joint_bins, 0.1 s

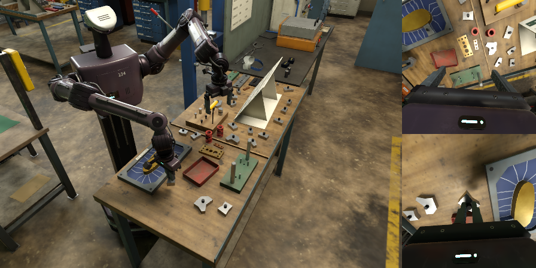R joints 109 -4 -128 59 -59 39 54, 594 11 959, -1 8 -100, -97 -23 -1, 12. L joints -31 146 32 87 -78 46 123, 515 324 1150, 0 0 -100, 0 100 0, 110. Torso joints 728. Base. Camera 1315 -317 1826, -64 43 -63, 57 82 -2

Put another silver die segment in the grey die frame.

132 131 131 141 130 124 122 0 128 128 128 128 128 128 128 255 128 128 128 128
